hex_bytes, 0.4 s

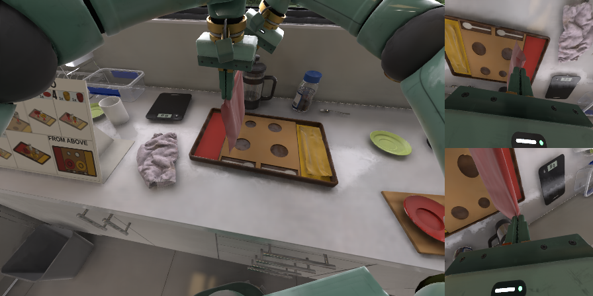R 68 202 546, -38 90 20, -87 -42 25, 2. L 11 208 368, 3 100 9, -96 0 28, 2. Base. Head -12 48. Camera 456, 0 74 67, 100 0 0

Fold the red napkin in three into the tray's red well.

800804803800800800FD9800805801800800800FDF96EA2E858800800
